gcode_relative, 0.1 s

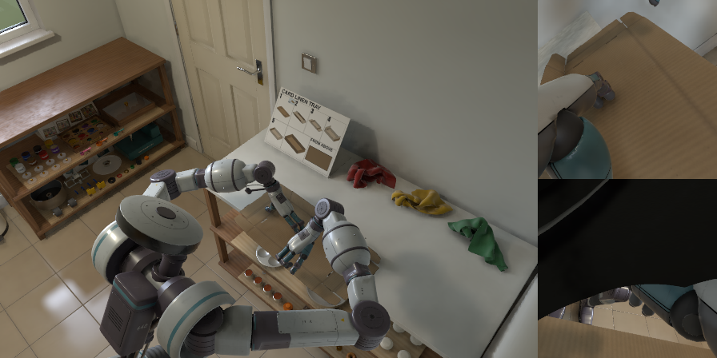R 570 -135 854, -9 4 -100, -92 37 10, 0, tips 83 118 99, 33 100 130, 7 105 137. L 699 74 797, 2 -2 -100, 4 100 -2, 119, tips 22 44 130, 30 -159 130, 6 -159 132. Base. Camera -144 -809 2293, 47 53 -71, 71 -70 -6

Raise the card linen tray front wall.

T1 G91 G1 X-3.8 Y5.8 Z-7.3 A-0.1 B0.0 C2.7 S0.0
